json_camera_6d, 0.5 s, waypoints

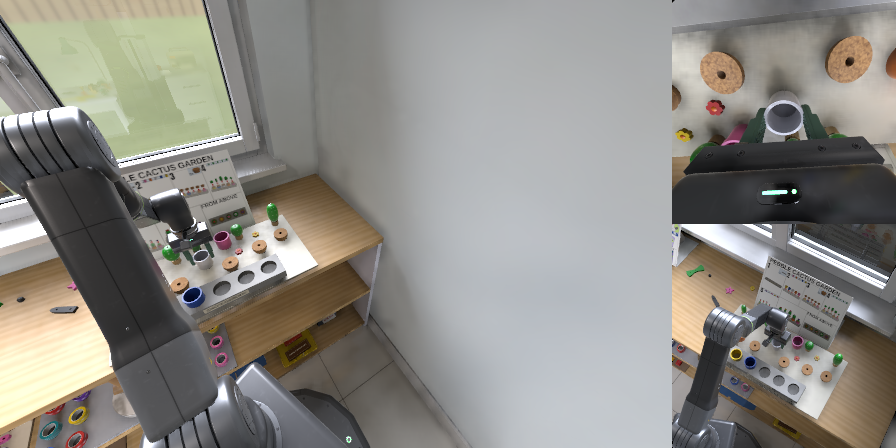R -446 111 837, 0 73 68, -85 36 -39, 49. Base. Camera 702, 0 -73 -69
{"arm": {"position": [-0.446, 0.111, 0.837], "rotation": [0.531, 0.580, -0.618, -0.847, 0.363, -0.388], "gripper": 0.049}, "base": [0.000, 0.000, 0.000]}

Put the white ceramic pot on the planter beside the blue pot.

{"arm": {"position": [-0.427, 0.104, 0.802], "rotation": [0.531, 0.581, -0.616, -0.847, 0.363, -0.388], "gripper": 0.041}, "base": [0.000, 0.000, 0.000]}
